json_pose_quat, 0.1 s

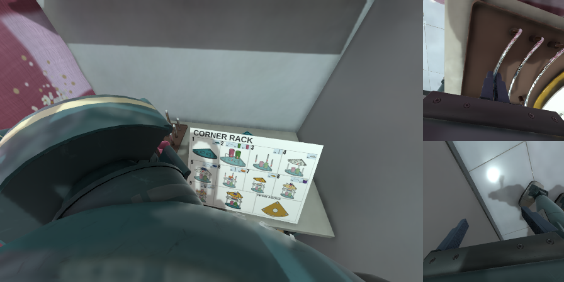R 32 -376 443, 1 -3 -100, -53 85 -3, 110. L -110 696 858, 0 0 -100, 70 71 0, 4. Base. Head 52 46. Camera 79 63 1385, 43 55 -72, 78 -62 0
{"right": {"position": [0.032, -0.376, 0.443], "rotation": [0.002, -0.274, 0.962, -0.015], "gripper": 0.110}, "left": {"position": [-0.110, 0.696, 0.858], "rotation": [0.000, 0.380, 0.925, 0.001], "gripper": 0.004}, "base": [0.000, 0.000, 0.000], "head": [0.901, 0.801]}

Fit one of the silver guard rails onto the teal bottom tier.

{"right": {"position": [0.032, -0.377, 0.443]}, "left": {"position": [-0.110, 0.696, 0.864], "gripper": 0.000}}
